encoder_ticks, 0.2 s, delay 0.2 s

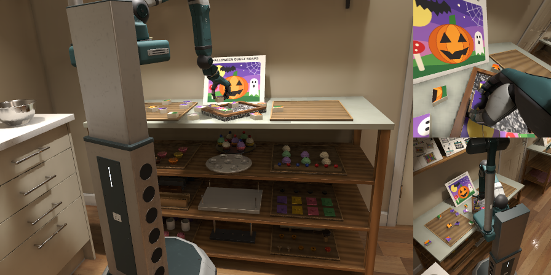R joints 8 60 117 -35 39, 558 -34 87, 17 36 -92, 79 -61 -9, 37, tips 15 20 124, 21 72 125, 4 73 125. Torso joints 876. Base. Camera -831 -954 402, 77 56 -31, 57 -82 -6
2135,2733,3377,1653,2486,37,15,20,124,21,72,125,4,73,125,876,0,0,2048

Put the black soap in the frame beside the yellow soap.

2134,2751,3365,1643,2480,23,16,28,123,20,67,124,4,70,124,876,0,0,2048
